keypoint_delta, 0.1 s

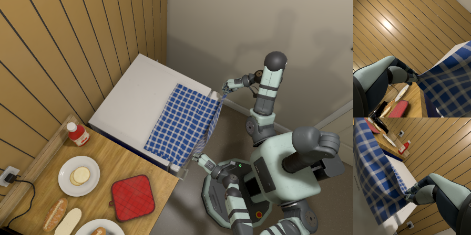R 318 1263 683, -38 92 -9, -92 -38 1, 0, tips 11 32 105, 17 39 104, 2 38 105, -11 38 102. L 146 1216 320, -50 73 47, 61 68 -42, 0, tips 10 -36 105, 15 -44 106, 4 -40 107, -10 -38 102. Camera 1417, 4 92 39, 100 -5 0

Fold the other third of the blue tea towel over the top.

R466495517506503498498500499t504522491i499489495m501495497r500500500 L475504519489497491488496490t505476491i502514494m501508495
